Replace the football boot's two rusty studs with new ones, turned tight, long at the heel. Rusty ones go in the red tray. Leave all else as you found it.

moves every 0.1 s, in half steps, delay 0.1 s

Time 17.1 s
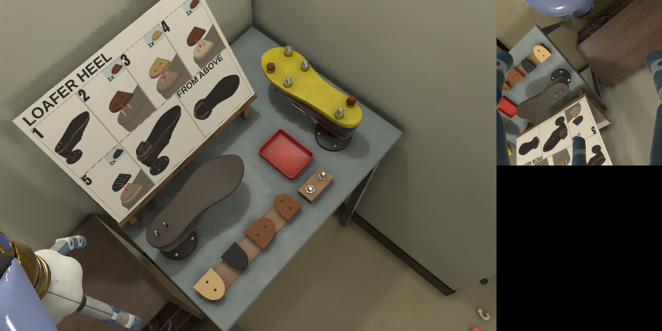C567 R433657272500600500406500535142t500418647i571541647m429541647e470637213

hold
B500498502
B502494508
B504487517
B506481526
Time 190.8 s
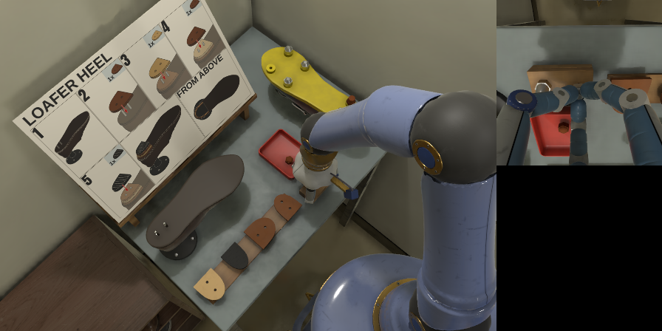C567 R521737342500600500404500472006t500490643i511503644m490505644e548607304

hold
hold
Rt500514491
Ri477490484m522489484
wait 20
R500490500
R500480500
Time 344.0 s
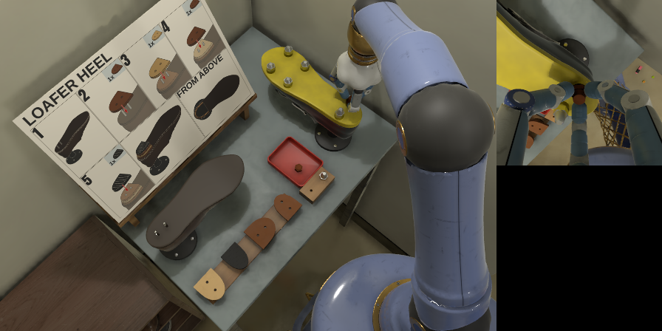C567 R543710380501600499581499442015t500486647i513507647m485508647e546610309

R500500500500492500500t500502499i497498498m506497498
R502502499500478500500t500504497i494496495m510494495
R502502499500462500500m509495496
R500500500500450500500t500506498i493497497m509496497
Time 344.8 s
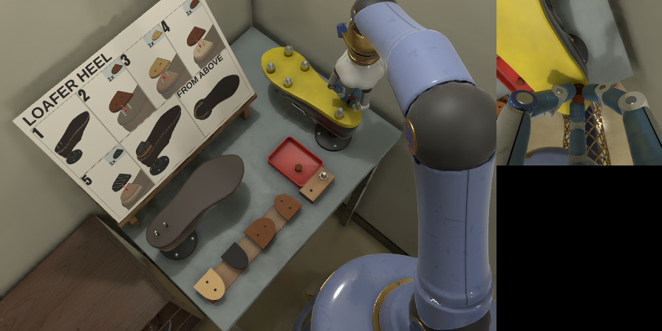C567 R543710380501600500600499493010t500487646i509508646m486504646e549610309

R501500502498390501500t500508496i494492496m512500495
R503500501500384500500i494490496m514501495
R503500501500384500500t500509496i494488495
R501500502498382501500i496486495m515503495
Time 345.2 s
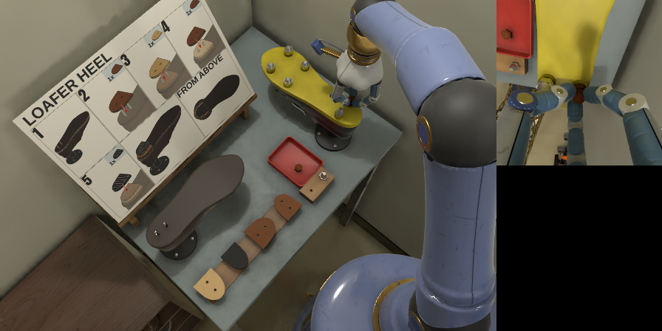C567 R544710380501600500575499566009t500487646i507510646m487502646e553609309

R499502503498382501500i497485494m511504496
R500502500498384501500
R500502500498384501500i499486496m508500497
R500502500498382501500
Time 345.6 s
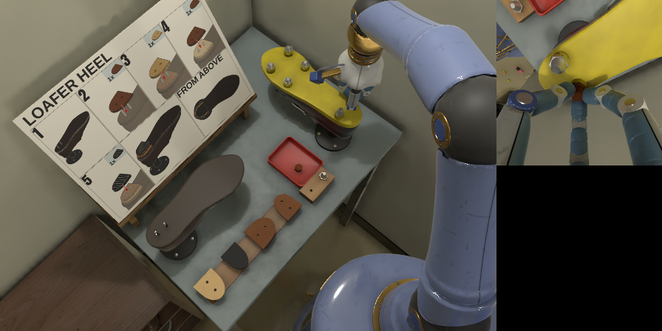C567 R544710381501600500512500599008t500486647i507509645m491506645e556609310

R500502500498384501500i496487495m505497497
R502502499500388500500t500511495i495487495m503496498
R502502499500412500500e521502504
R502502499499454498500
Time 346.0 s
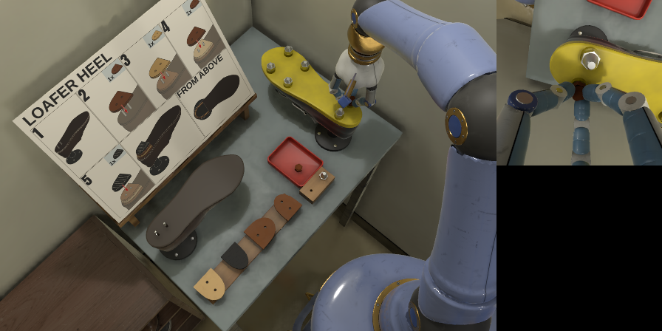C567 R544710381501600500435501576008t500486647i509507646m493507645e560609311

hold
Rt500511494m502495498
hold
R500500500500500500500
hold
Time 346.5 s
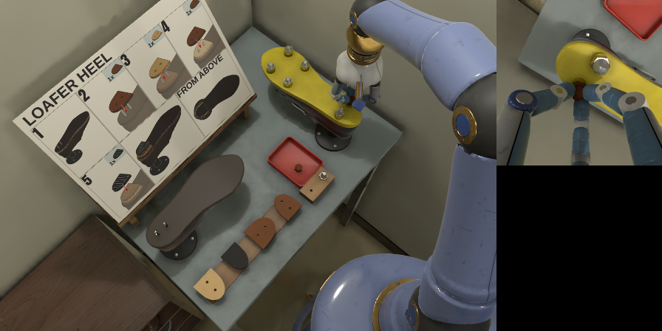C567 R543710381501600500420501561008t500486647i509507646m493507645e561609311

Rm501495499
hold
R500500500500500500500
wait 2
Rt500512494m500495499
Rt500509496i496494497m500496499
Rt500503499i499498499m500499500
Rt500499500i501500500m500501500
Rt500498500i502500500m499501500
Rt500498500i502500500m498501500
Rt500498500i503500500m497501500
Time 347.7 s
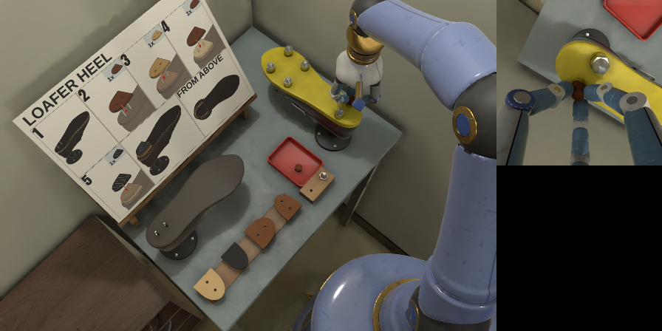C567 R543710381501600500420501560012t500483647i510509646m491507646e561609311

Rt500496499i505502500m495503500
Rt500498499i505501500m494502500
Rm495502501
hold
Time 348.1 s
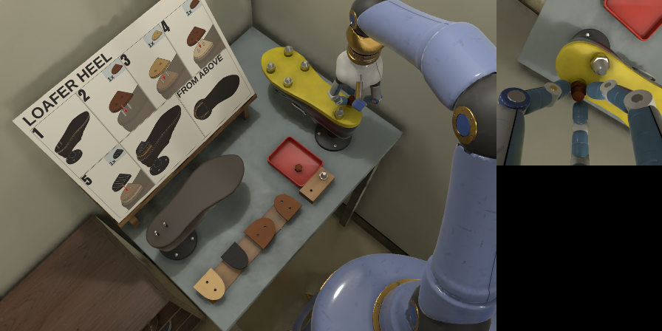C567 R543710381501600500420501560021t500481646i515510646m485509646e561609311

R500498500500504500500
R502500499500520500500m499500500
R503500498500542500500i501500500
R502500499500572500500
